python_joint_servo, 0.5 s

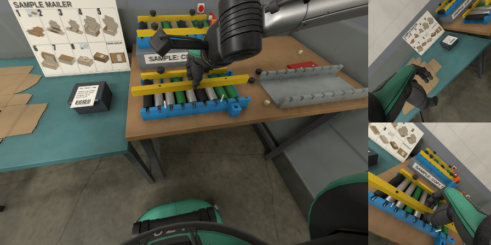R joints -36 133 58 134 66 -68 92, 462 -105 995, 13 0 -99, 99 -1 13, 10, tips 15 35 124, 24 59 125, 6 60 124, -11 43 56, -22 42 51. L joints 142 123 -85 108 97 -101 -23, 274 559 1063, 1 0 -100, -98 19 -1, 46, tips 15 -16 124, 24 -78 126, 7 -77 125, -10 -40 66, -22 -39 59. Torso joints 204. Base. Head -10 45. Camera 153 -14 1241, 56 -12 -82, -17 -98 3
right.servo_j([-0.629, 2.313, 1.020, 2.345, 1.155, -1.192, 1.605])
right.gripper.move(0.010)
right.move_thumb(0.015, 0.035, 0.124)
right.move_index(0.024, 0.059, 0.125)
right.move_middle(0.006, 0.060, 0.124)
right.move_ring(-0.011, 0.043, 0.056)
right.move_little(-0.022, 0.042, 0.051)
left.servo_j([2.470, 2.140, -1.488, 1.882, 1.693, -1.755, -0.394])
left.gripper.move(0.046)
left.move_thumb(0.015, -0.016, 0.124)
left.move_index(0.024, -0.078, 0.126)
left.move_middle(0.007, -0.077, 0.125)
left.move_ring(-0.010, -0.040, 0.066)
left.move_little(-0.022, -0.039, 0.059)
torso.move(0.204)
base.move(0.000, 0.000, 0.000)
head.move(-0.174, 0.784)

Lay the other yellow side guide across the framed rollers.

right.servo_j([-0.668, 2.342, 0.986, 2.330, 1.151, -1.210, 1.667])
right.gripper.move(0.000)
right.move_thumb(0.020, 0.065, 0.111)
right.move_index(0.021, 0.045, 0.120)
right.move_middle(0.005, 0.046, 0.118)
right.move_ring(-0.011, 0.043, 0.055)
left.move_thumb(0.015, -0.017, 0.124)
left.move_little(-0.021, -0.039, 0.059)
head.move(-0.177, 0.784)
